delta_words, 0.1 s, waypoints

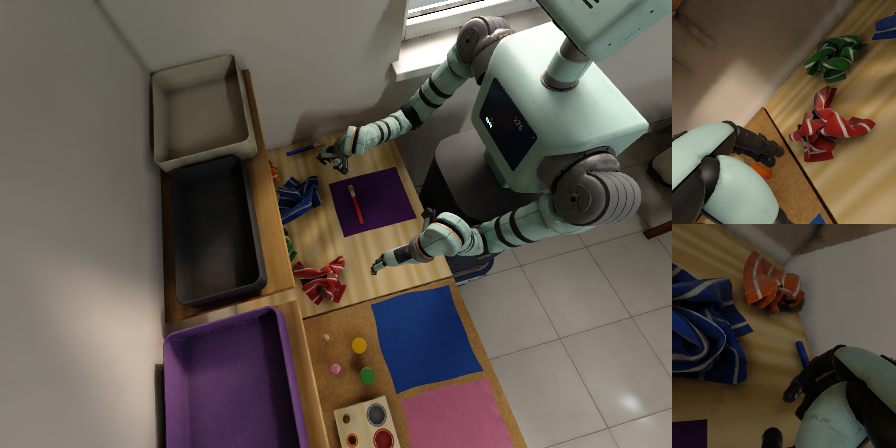R -80 880 601, 1 100 0, -87 1 49, 15, tips 14 20 91, 14 59 92, 5 36 62. L 95 772 216, 0 100 0, 97 0 26, 81, tips 13 10 103, 18 -89 104, 3 -90 105. Base. Camera 955, -6 92 40, 100 7 0

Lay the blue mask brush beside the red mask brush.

R left 28 away 38 cw 15 close 1t500500500i500500500m500500500 L right 0 B500500500
